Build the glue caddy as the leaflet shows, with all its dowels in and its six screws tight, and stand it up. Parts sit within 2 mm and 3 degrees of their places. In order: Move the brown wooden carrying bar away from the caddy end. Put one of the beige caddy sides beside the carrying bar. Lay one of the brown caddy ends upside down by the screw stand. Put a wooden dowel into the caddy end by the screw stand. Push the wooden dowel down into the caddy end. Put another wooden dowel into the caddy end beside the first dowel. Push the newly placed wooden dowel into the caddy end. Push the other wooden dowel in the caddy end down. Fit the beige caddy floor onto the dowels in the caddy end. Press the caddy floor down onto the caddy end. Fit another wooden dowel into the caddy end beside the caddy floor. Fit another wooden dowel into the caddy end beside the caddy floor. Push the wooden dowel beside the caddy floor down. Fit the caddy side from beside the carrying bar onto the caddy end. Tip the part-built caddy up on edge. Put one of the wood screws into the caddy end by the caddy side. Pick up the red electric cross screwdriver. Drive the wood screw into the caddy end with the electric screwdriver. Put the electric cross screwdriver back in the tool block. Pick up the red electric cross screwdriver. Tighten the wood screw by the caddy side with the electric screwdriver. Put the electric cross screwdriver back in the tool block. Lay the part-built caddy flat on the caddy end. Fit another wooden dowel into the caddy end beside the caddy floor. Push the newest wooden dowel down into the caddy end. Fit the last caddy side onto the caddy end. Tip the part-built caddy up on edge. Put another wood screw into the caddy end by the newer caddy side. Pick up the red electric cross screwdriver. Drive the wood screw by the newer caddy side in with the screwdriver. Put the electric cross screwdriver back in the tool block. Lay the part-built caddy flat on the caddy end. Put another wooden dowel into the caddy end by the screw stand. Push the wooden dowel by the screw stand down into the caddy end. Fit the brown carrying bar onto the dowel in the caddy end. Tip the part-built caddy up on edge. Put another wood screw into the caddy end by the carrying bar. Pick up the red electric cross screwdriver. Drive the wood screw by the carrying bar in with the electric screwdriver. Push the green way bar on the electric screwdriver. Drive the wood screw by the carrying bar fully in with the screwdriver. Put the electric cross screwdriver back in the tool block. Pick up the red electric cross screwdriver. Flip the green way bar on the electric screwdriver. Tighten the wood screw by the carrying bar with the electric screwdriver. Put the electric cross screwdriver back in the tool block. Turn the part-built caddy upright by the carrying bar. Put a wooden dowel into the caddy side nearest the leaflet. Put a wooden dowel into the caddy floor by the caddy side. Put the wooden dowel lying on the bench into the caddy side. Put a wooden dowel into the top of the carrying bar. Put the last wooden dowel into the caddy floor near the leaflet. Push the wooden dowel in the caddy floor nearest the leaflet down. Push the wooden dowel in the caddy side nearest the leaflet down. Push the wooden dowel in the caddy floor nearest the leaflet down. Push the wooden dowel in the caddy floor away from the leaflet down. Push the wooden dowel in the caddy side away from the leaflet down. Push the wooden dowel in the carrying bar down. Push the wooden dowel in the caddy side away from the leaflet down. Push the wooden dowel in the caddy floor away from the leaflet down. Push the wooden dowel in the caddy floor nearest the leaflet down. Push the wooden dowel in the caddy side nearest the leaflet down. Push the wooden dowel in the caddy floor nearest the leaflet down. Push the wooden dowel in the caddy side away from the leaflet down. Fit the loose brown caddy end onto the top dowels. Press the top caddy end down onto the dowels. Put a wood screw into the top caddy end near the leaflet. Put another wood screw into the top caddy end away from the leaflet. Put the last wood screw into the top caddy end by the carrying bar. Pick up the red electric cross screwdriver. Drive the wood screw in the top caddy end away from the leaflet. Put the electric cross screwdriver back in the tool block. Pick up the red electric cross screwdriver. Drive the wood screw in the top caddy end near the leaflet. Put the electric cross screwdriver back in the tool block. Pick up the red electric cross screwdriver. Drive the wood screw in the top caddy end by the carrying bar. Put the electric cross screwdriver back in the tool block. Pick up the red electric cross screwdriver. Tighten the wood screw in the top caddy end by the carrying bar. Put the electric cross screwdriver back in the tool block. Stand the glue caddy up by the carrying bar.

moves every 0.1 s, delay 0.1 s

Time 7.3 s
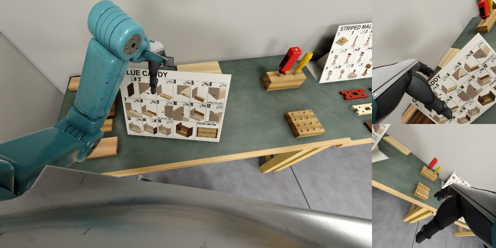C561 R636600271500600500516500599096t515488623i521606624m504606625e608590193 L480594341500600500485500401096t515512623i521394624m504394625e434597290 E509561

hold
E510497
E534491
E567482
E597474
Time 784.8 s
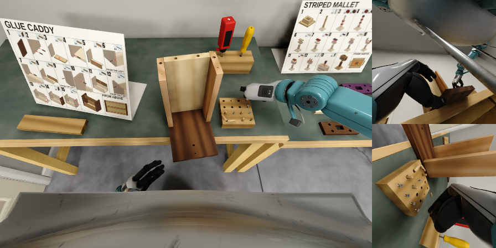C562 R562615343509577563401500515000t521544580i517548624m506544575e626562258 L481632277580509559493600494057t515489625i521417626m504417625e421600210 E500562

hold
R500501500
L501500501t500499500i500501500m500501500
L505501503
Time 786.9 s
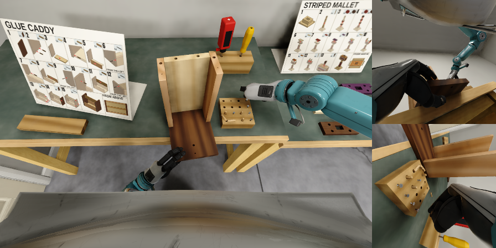C562 R562616344509577563401500515000t521544580i517548624m506544575e626562258 L498635289580509560493600495048t515485624i521421625m504422625e433605221 E500562

Li500504500m500505500
Lt500497500i500504500m500505500
Lt500497500i500504500m500505500
Lt500497500i500504500m500505500
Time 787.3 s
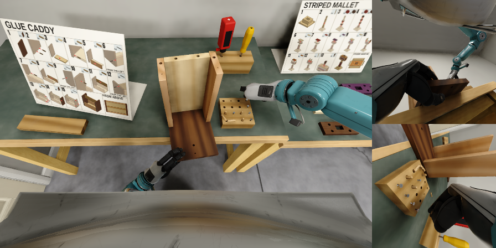C562 R562616344509577563401500515000t521544580i517548624m506544575e626562258 L498635289580509560493600495037t515480624i521427625m504428625e433605221 E500562

Lt500496500i500504500m500505500
Li500504500m500505500
Lt500496500i500504500m500505500
Lt500496500i500504500m500505500
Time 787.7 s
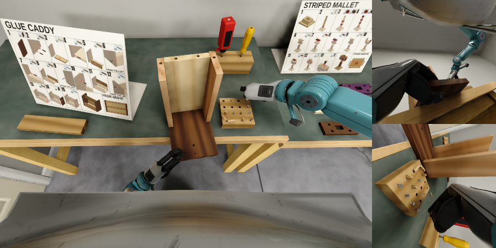C562 R562616344509577563401500515000t521544580i517548624m506544575e626562258 L498635289580509560493600495027t515476624i521433625m504435625e433605221 E500562

Lt500496500i500504500m500505500
Lt500496500i500504500m500500499
Lt500496500i500504500
Lt500496500i500504500
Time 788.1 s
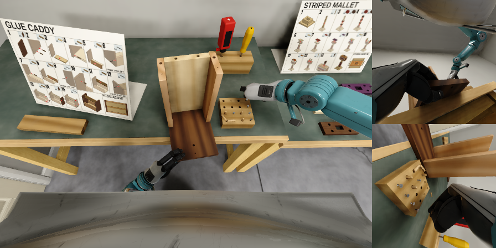C562 R562616344509577563401500515000t521544580i517548624m506544575e626562258 L498635289580509560493600495020t516472624i521437625m504438626e433605221 E500562

Lt499496500i500499500
Lt499496500
Lt500497499i500505499
Lt502479492i499518494m500507497
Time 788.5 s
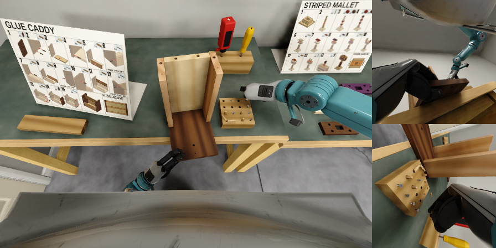C562 R562616344509577563401500515000t521544580i517548624m506544575e626562258 L498635289580509560493600495016t515468624i521437626m504436625e433605221 E500562

Lt505464481i499528487m501513494
Lt506457475i499532483m501516493
Lm501514494
Lm500514494
L500498501499500500500
L500495501497500499500
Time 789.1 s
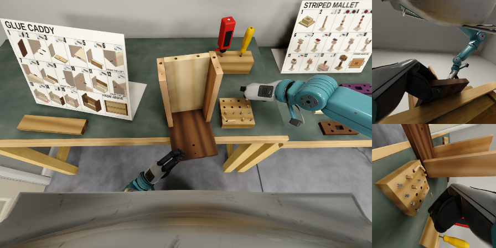C562 R562616344509577563401500515000t521544580i517548624m506544575e626562258 L498635289580509560493600495011t515465624i520439625m504439624e433605221 E500562

L500492501496500499500
L500490502495500499500
L500487503493500499500
L500485504491500499500
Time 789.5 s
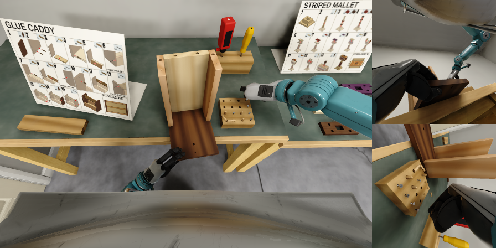C562 R562615344509577563401499515000t521544580i517548624m506544575e626562258 L498631290580512559494599488011t515466624i520440625m504439624e430603216 E500562

L500483505490499498500
L499482507489499498500
L499481508489500498500
L500481508489500498500
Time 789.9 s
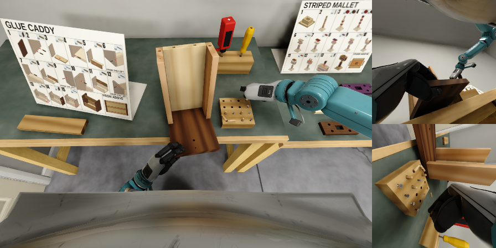C562 R562615344509577563401499515000t521544580i517548624m506544575e626562258 L498625291580518557496597475011t515466624i520440625m504439624e427602211 E500562

L500481508488500498500
L499482508488500498500
L498482509489500498500
L498483510489500498500
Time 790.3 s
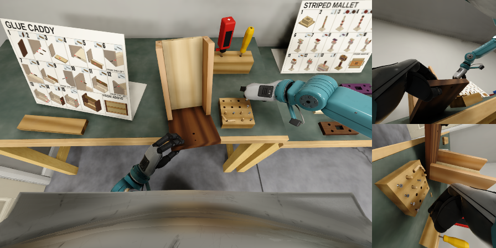C562 R562616344509577563401500515000t521544580i517548624m506544575e626562258 L498617294581525553499591459011t515466624i520439625m504439624e422599208 E500562

L498483511488500498500
L498484511488499498500
L498485512489499498500
L498486513489500498500
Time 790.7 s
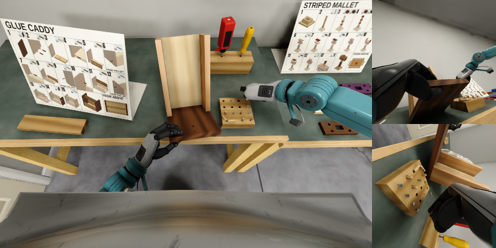C562 R562616344509577563401500515000t521544580i517548624m506544575e626562258 L497610298582531549502583444011t515465624i520439625m504439624e418598208 E500562

L498487513489500498500
L499489511490500499500
L499491510491500499500
L499493509493500499500
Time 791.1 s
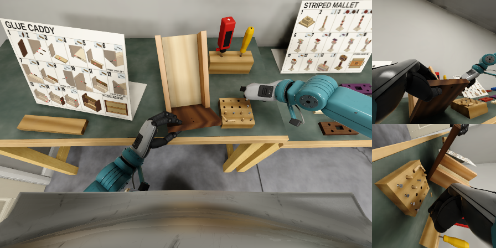C562 R562616344509577563401500515000t521544580i517548624m506544575e626562258 L496603303583536543504573432011t515465624i520439625m504439624e414597211 E500562

L500496506495500499500
L500500502498500500500
L501502500
hold
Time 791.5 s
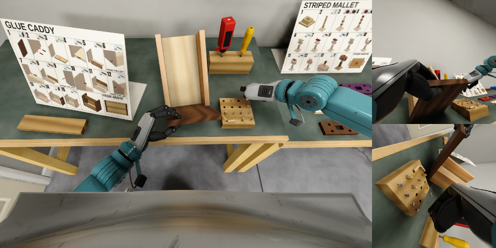C562 R562616344509577563401500515000t521544580i517548624m506544575e626562258 L496601306583538541505568427011t515465624i520439625m504439624e412597213 E500562

hold
L500499503498500500500
L499496508495500499500
L498493512492500499500
L498492515489500499500
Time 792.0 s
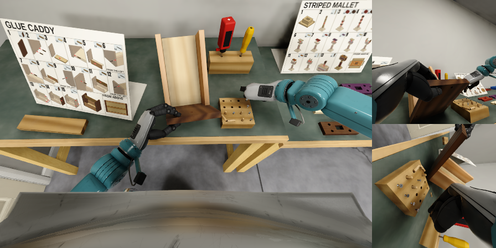C562 R562616344509577563401500515000t521544580i517548624m506544575e626562258 L496600307584538540506565425011t515465624i520439625m504439624e412597215 E500562

L498491517488500499500
L497492518488500499500
L497493518488500499500
L498494518488500499500
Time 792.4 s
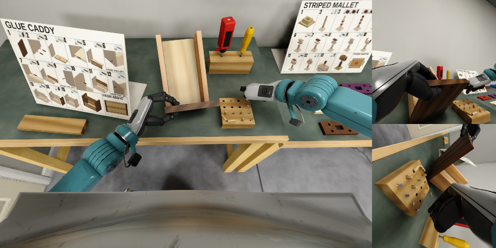C562 R562616344509577563401500515000t521544580i517548624m506544575e626562258 L494594315585543532507550414011t516465623i520439625m504439624e408597227 E500562

L497495518488500498500
L497496518488500498500
L497497519488500499500
L497499519488500499500e493493528
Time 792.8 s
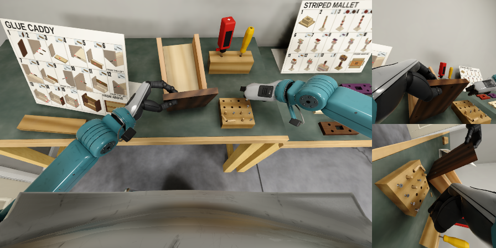C562 R562616344509577563401500515000t521544580i517548624m506544575e626562258 L493591322586545524508535407011t516465623i520439625m504439624e406596238 E500562

L497500519488500498500
L497500519488500499500
L497502517489500499500
L496503515489500499500
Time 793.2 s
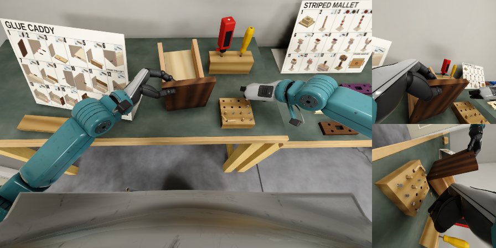C562 R562616344509577563401500515000t521544580i517548624m506544575e626562258 L492589330587546518509520403011t516465623i520439625m504439624e404593247 E500562

L497505513490500499500
L497505512492500499500
L497506510493500500500
L497506509493500500500
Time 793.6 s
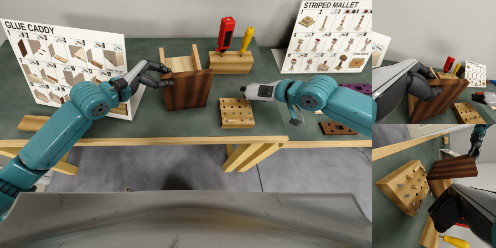C562 R562616344509577563401500515000t521544580i517548624m506544575e626562258 L490588336588545511509507401011t516465623i520439625m504438624e403590255 E500562

L497505507493500500500
L498505505495500500500
L498505504496500500500
L499505503496500500500
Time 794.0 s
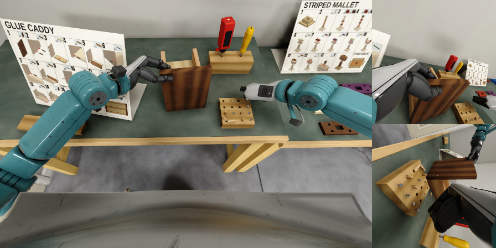C562 R562616344509577563401499515000t521544580i517548624m506544575e626562258 L490588339589545508509500400011t516465623i520439625m504438625e403589258 E500562

L499505503
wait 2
Rt500500501i500502501
Rt499500513i498514503
Rt497486535i497533504
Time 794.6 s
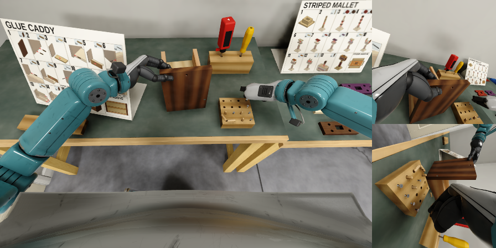C562 R562615344509577563401499515000t521544584i517551626m506544575e626562259 L490588340589545506509497400011t516465623i520439625m504438625e403588260 E500562

Rt495459542i498548500
Rt496447528i500545496
Rt498460509 Lt505459476m501515493
Rt499480498
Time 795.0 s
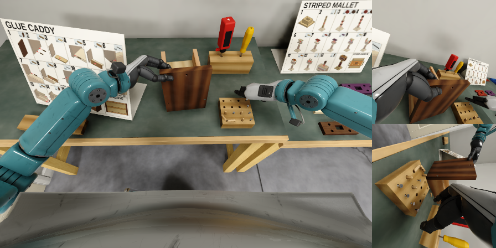C562 R562615344509577563401499515061t516495625i515599626m506544575e626562259 L490588340589545506509497400011t516465623i520439625m504438624e403588260 E500562

Rt499492498
hold
Rt500507501i500496501
Rt500511501i499490500
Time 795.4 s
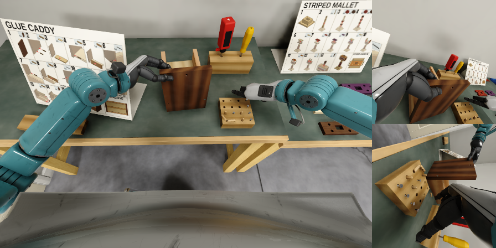C562 R562615344509577563401499515069t515488623i516602625m506544575e626562259 L490588340589545506509497400011t516465623i520439625m504438624e403588260 E500562

Rt500512501i500490500
Rt500511500i500493499
Rt500511500i500492499
Rt500511500i500489500
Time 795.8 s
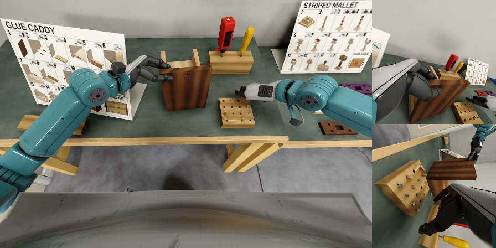C562 R562615344509577563401499515048t515504625i515589626m506544575e626562259 L490588340589545506509497400011t516465623i520439625m504438624e403588260 E500562

Rt500511500i500488500
Rt500510500i500488500
Rt500509500i500488500
Rt500509500i500488500
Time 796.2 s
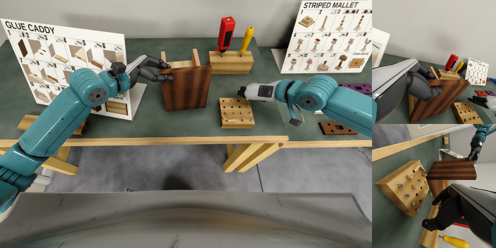C562 R562615344509577563401499515025t515518625i515573626m506544574e626562259 L490588340589545506509497400011t516465623i520439625m504438624e403588260 E500562

Rt500509500i500495500
Rt500510500i500495500
Rt500503499i500494499m500500499
Rt500501500i500498500m500500499
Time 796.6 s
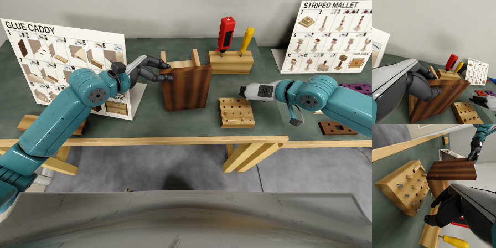C562 R562615344509577563401499515012t515527625i515566626m506543574e626562259 L490588340589545506509497400011t516465623i520439625m504438624e403588260 E500562

Rt500501500i500499500m500501500
Rt500505499i500496499m500500499
Rt500503500i499500500m500500501
R500502500t500501500i500501500
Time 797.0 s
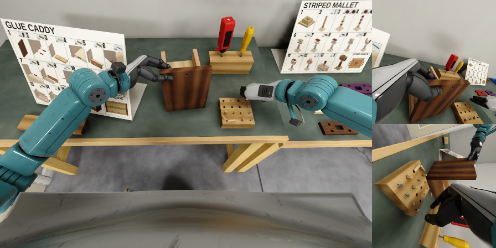C562 R562615344509577563401499515007t515530624i515561625m506544573e626562259 L490588340589545506509497400011t516465623i520439625m504438624e403588260 E500562

R500505500m500500501
R501508500500501500500i500501500
R501510500
R501510500
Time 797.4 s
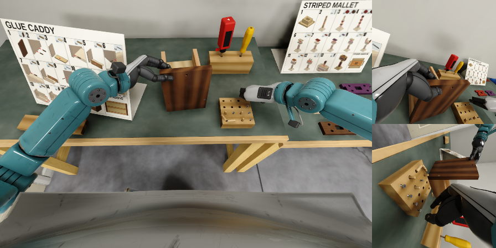C562 R562618343510577563401499516008t515530624i515563625m506544574e626563258 L490588340589545506509497400011t516465623i520439625m504438624e403588260 E500562

R501509499
R501507500
R501505500
R501504500
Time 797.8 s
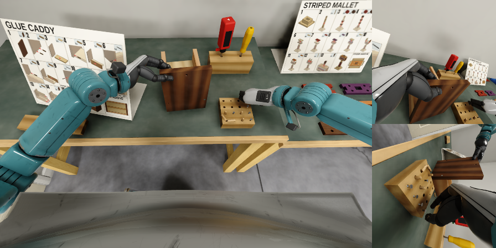C562 R562621343510577563401499516008t515530624i515564625m506544574e626564258 L490588340589545506509497400011t516465623i520439625m504439624e403588260 E500562

R501503500
hold
hold
R500501501
R500502501
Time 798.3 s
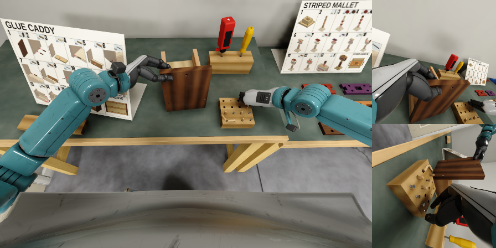C562 R563622343510577563401499516008t515530624i515564625m506544574e626565258 L490588340589545506509497400011t516465623i520439625m504439624e403588260 E500562

R500503501
R500504501
R500505502
R500505502
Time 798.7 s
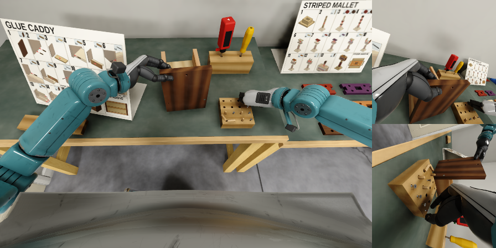C562 R563623343510577563401500516008t515530624i515564625m506544574e625565258 L490588340589545506509497400011t516465623i520439625m504439624e403588260 E500562

R500504502
R501505501
R501504501
R501504500
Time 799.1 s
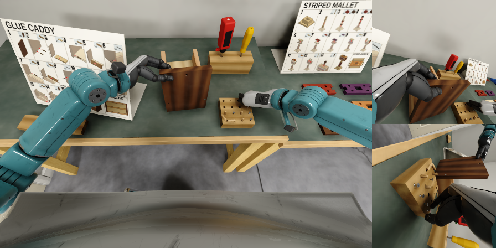C562 R563625344509577564401499516008t515530624i515563625m506544574e625566258 L490588340589545506509497400011t516465623i520439625m504438624e403588260 E500562

R501504501500500499500
hold
hold
hold
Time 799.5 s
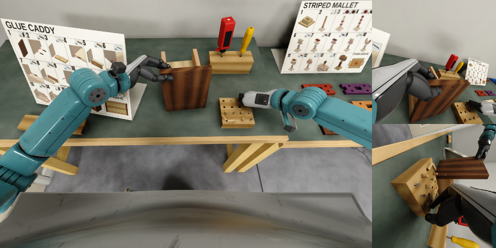C562 R563625344510576564401499516008t515530624i515563625m506544574e625566258 L490588340589545507509497400011t516465623i520439625m504438624e403588260 E500562

hold
Lt504459476i499531484m501516492
Ri500501501
hold
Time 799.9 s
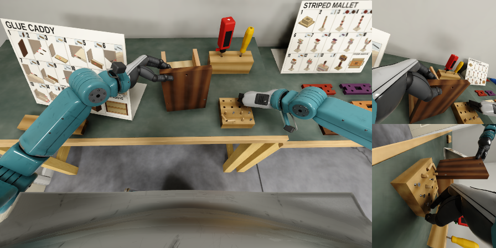C562 R563625344509576564401499516008t515530624i515563625m506544574e625566258 L490589340589545507509497400011t516465623i521439625m505439624e403588260 E500562

hold
R501504500
R502505499
hold
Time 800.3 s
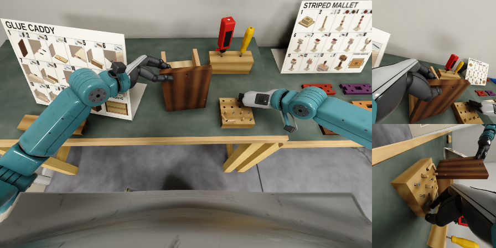C562 R563625344510576564401499516008t515530624i515564626m506544574e625566258 L490589340589545507509496400011t516465623i521439625m505439624e403588260 E500562

hold
hold
hold
hold
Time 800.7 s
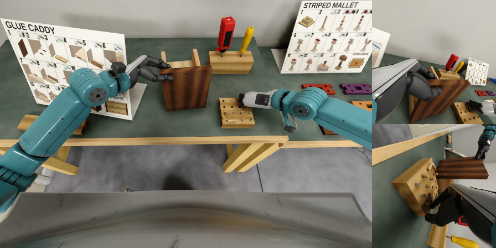C562 R563625344509576564401499516009t515530624i515564626m506544574e625566258 L490589340589545507509496400011t516465623i521439625m505439624e403588260 E500562

hold
Ri500500499
hold
hold
